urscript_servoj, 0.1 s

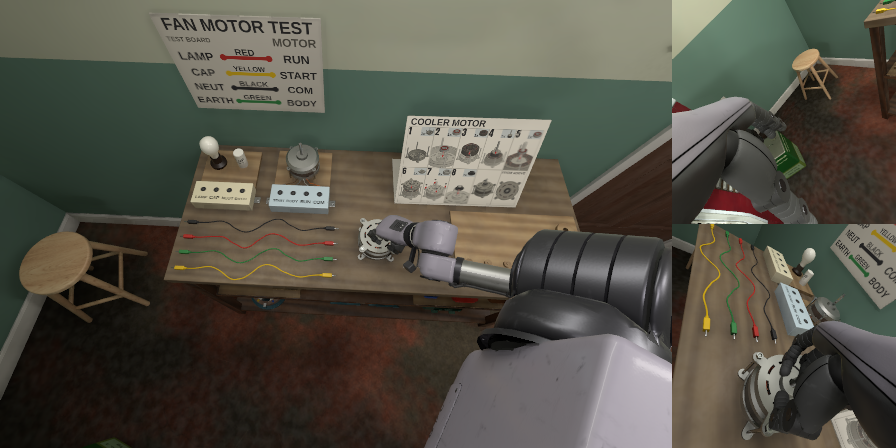R joints -43 28 112 1 -33 31, 250 -397 121, 0 -1 -100, 99 -12 0, 8, tips 16 30 109, 22 62 110, 5 43 74, -11 40 66, -27 38 60. L joints -52 49 123 -4 -37 59, 265 414 197, 0 0 -100, -99 -14 0, 96, tips 15 12 123, 26 -105 124, 5 -106 125, -16 -106 122, -40 -102 103. Torso joints 662. Base. Head -57 65. Camera 193 -51 953, 23 -35 -91, -84 -54 0
servoj([-0.7508, 0.4834, 1.9604, 0.0240, -0.5843, 0.5474]) # right
rq_move(235) # right
set_thumb([0.016, 0.030, 0.109]) # right
set_index([0.022, 0.062, 0.110]) # right
set_middle([0.005, 0.043, 0.074]) # right
set_ring([-0.011, 0.040, 0.066]) # right
set_little([-0.027, 0.038, 0.060]) # right
servoj([-0.9125, 0.8585, 2.1420, -0.0638, -0.6491, 1.0221]) # left
rq_move(0) # left
set_thumb([0.015, 0.012, 0.123]) # left
set_index([0.026, -0.105, 0.124]) # left
set_middle([0.005, -0.106, 0.125]) # left
set_ring([-0.016, -0.106, 0.122]) # left
set_little([-0.040, -0.102, 0.103]) # left
set_torso([0.662])
set_base([0.000, 0.000, 0.0000])
set_head([-0.9954, 1.1344])

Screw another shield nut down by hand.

servoj([-0.7382, 0.6293, 1.9775, 0.4689, -0.5318, 0.0403]) # right
rq_move(234) # right
set_thumb([0.016, 0.030, 0.108]) # right
set_index([0.023, 0.062, 0.110]) # right
set_middle([0.005, 0.043, 0.073]) # right
set_little([-0.027, 0.038, 0.059]) # right
servoj([-0.9131, 0.8595, 2.1418, -0.0665, -0.6491, 1.0247]) # left
set_base([0.000, 0.000, -0.0001])
